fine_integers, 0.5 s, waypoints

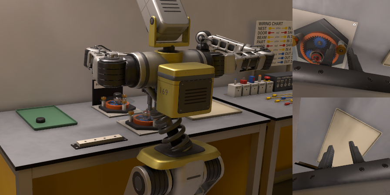R 318 -394 1022, 0 0 -100, 79 61 0, 40. L 325 -139 920, 0 1 -100, -4 -100 -1, 32. Base. Camera -1112 825 1409, 82 -52 -25, -53 -85 4
31840,-39397,102164,-13820,-28213,76,3973,32536,-13913,91989,-31359,563,-41,3173,0,0,0

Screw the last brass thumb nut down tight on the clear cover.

31857,-39371,102192,-13820,-28212,74,3973,32577,-13896,91999,-27010,-15938,-86,3173,3,0,0
